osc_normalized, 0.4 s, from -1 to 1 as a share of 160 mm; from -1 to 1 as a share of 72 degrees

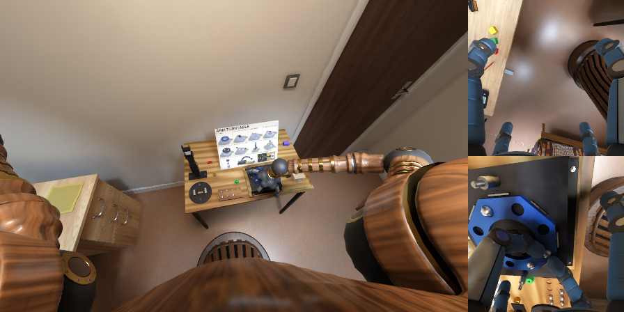R 473 -241 61, 13 12 -98, -68 74 0, 12, tips 0 -16 162, 115 0 177, 0 16 162, -116 0 177. L 0 673 421, 0 -1 -100, 95 -32 1, 195, tips 0 110 179, 110 0 179, 0 -110 179, -110 0 179. Base. Camera 105 -8 988, 54 -7 -84, -13 -99 0

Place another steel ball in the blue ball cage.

[0.000, 0.000, 0.000, 0.000, 0.000, 0.000, 0.77, 0.000, -0.023, -0.001, 0.126, 0.000, -0.071, 0.000, 0.022, -0.002, -0.126, 0.000, -0.070, 0.000, 0.000, 0.000, 0.000, 0.000, 0.000, -1.00, 0.000, 0.000, 0.000, 0.000, 0.000, 0.000, 0.000, 0.000, 0.000, 0.000, 0.000, 0.000, 0.000, 0.000, 0.000]
